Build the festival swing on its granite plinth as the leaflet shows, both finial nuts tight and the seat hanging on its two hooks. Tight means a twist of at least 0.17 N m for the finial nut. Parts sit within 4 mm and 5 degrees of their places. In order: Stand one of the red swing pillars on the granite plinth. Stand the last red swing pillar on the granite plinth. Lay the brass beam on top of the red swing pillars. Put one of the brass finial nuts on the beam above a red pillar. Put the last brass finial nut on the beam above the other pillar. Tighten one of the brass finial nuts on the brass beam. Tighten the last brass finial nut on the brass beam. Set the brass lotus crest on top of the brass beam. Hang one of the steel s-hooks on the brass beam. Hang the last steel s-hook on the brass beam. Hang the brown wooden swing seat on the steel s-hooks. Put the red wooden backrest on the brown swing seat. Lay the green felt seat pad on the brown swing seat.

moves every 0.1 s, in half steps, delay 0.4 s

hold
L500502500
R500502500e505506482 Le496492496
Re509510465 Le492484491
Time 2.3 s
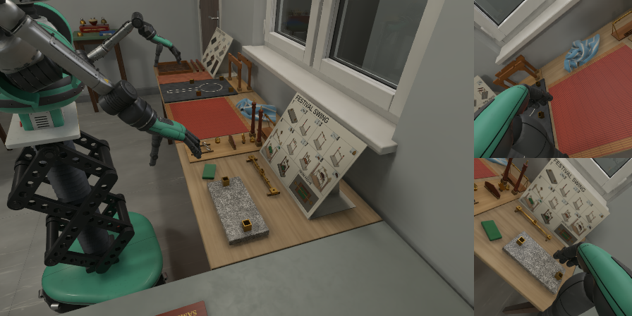C535 R460611407500600500588500547096t515488623i521606624m504606625r487607622l472604602e391500368 L417605595500600500412500453096t515512623i521394624m504394625r487393622l472396602e324599571

Re512510457 Le489476488
Re513512458 Le488476487
R500500500e510510464 Le489478488
R500498500e508508473 L500500500e492482491
Re504504483 L500500500e495488494
hold
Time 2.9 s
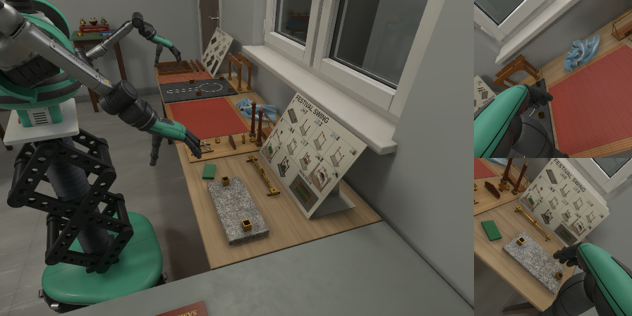C535 R460611407500600500588500547096t515488623i521606624m504606625r487607622l472604602e393502360 L417605595500600500412500453096t515512623i521394624m504394625r487393622l472396602e322595569

hold
hold
hold
hold
B500500499
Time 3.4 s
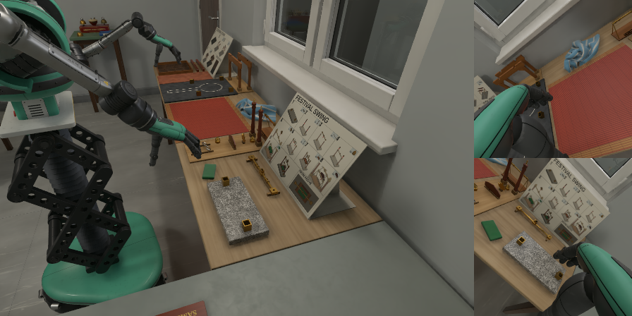C535 R460611406500600500588500547096t515488623i521606624m504606625r487607622l472604602e394503356 L417605595500600500412500453096t515512623i521394624m504394625r487393622l472396602e321592568

B502498491
B504495479
B506492466
B508489454
B510486444
B511484436
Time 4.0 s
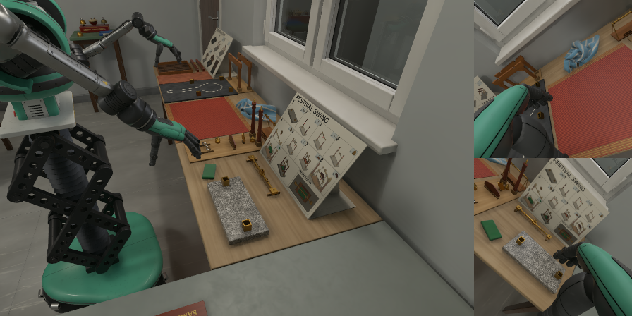C535 R459611404500600500589500545096t515488623i521606624m504606625r487607622l472604602e392503355 L420605594500600500411500455096t515512623i521394624m504394625r487393622l472396602e325592568

B511483429
B512482424
B513481423
B513481425
B512482428
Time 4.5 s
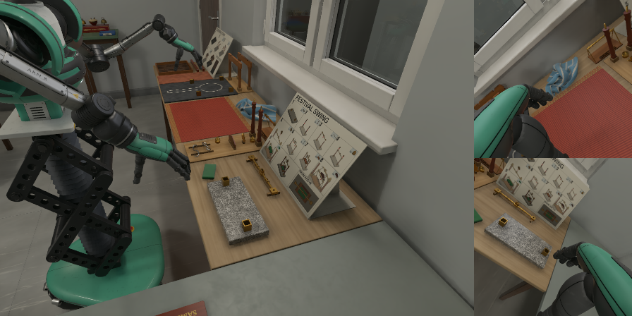C535 R454611379500600500596500527096t515488623i521606624m504606625r487607622l472604602e376503343 L453605573500600500404500473096t515512623i521394624m504394625r487393622l472396602e357592566

B511484434
B509486443
B508489453
B506492464
B504495477
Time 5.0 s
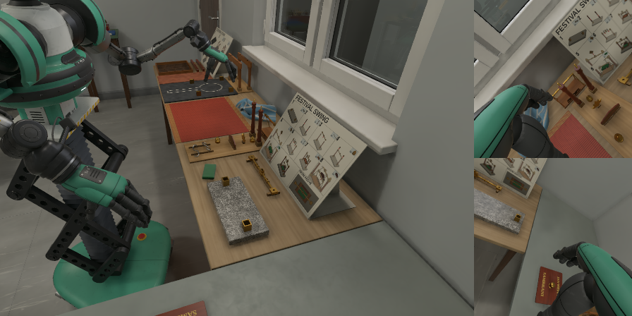C535 R437611347500600500600500499096t515488623i521606624m504606625r487607622l472604602e353503334 L490605533500600500400500501096t515512623i521394624m504394625r487393622l472396602e395592554

B502497490
hold
hold
hold
hold
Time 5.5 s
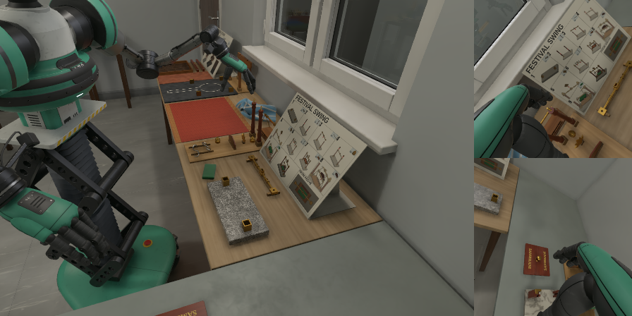C535 R426611333500600500599500486096t515488623i521606624m504606625r487607622l472604602e342503332 L503605511500600500401500514096t515512623i521394624m504394625r487393622l472396602e409592546

hold
hold
Lr500502500
Li501500500m501500500r500520501l501508504
Li502500500m502500500r501551487l503537506
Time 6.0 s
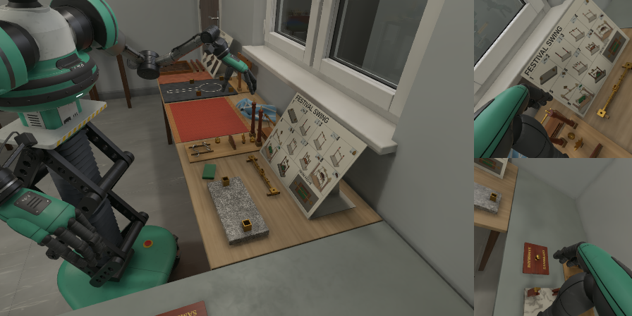C535 R426611333500600500599500486096t515488623i521606624m504606625r487607622l472604602e343503332 L503605511500600500401500514096t515512623i521394624m504394625r487393622l472396602e409592546

Li502500500r502562458l507561486
Lr502542447l506553460
Lr502515463l505526456
Lr501501486l501504474
Ll500500492
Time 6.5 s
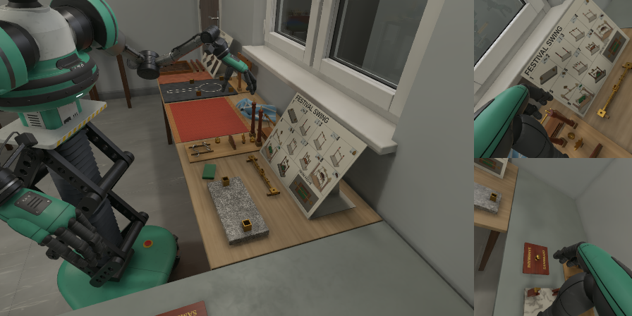C535 R426611333500600500599500486096t515488623i521606624m504606625r487607622l472604602e343503332 L503605511500600500401500514096t515512623i523395624m506394625r488446607l474435607e409592546

L504500502500502500500t500498501i501506501m500503500r500500496l500500495
L518506508500508500500t500492501i501511501m500508500
L537514517500518500500t500489501i500514501m500512500
L563524527500530500500t500488501i500512500m500512500
L579528533500538500500t500488500i500511500m500512500
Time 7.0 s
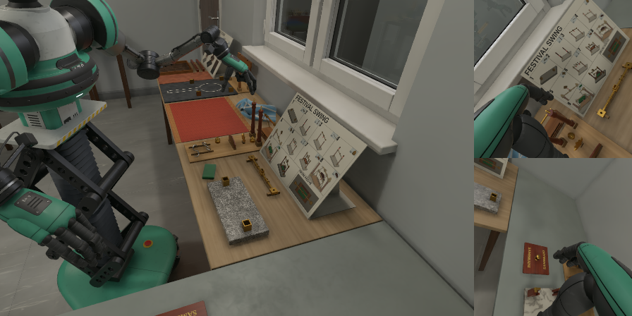C535 R426611333500600500599500486096t515488623i521606624m504606625r487607622l472604602e343503332 L503605511500600500401500515096t515512623i523396625m506394625r490460569l479461563e409592546

L581530532499538499500t500488500i500511500m500512500
L574528530500534497500t500488500i500512500m500512500
L554526521500526497500t500488500i500510500m500512500
L533528513500516497500t500490500i500505500m500506500
L514532506t500497500i500503500m500505500
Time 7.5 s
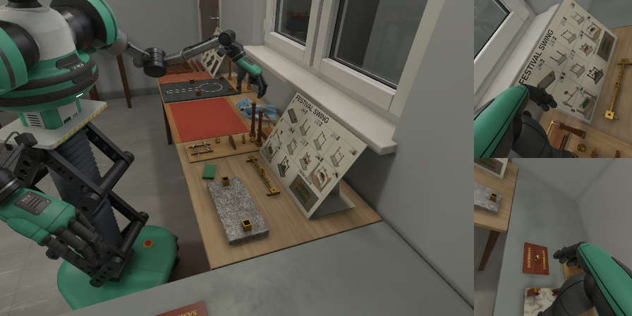C535 R426611333500600500599500486096t515488623i521606624m504606625r487607622l472604602e343503332 L520611517499600500409499541064t515494624i524416626m506413625r490460566l479461560e420588542

L503532503501502499500t500497500m501503500
L499520501i500503500
Lt501487498i499507499m500506499r500499498l500499498
Lt500497500i500501500m500502500r500499500l500500499
Lt500501500i500498500m500499500
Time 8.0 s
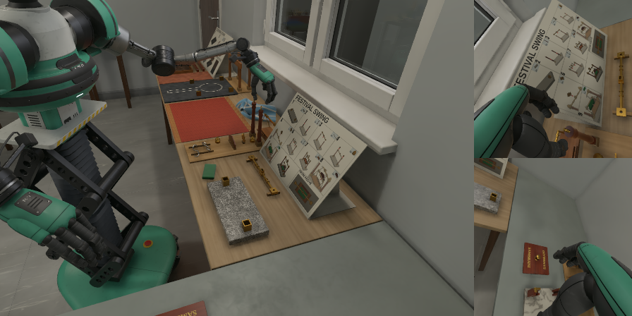C535 R426611333500600500599500486096t515488623i521606624m504606625r487607622l472604602e343503332 L528618521500600500415500553042t515482625i524426626m506424625r490460566l479461560e427586538

Ll500500501
L500500500
L500508500i500499500
L500522500
L500532500
